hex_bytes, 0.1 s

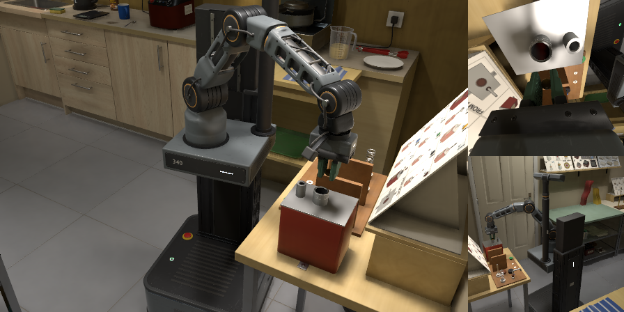R 232 530 825, 1 100 2, -86 0 51, 17. Base. Camera 748, 1 51 86, 100 -1 0

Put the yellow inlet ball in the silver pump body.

8B97F87FA7F88107F4E60800800800
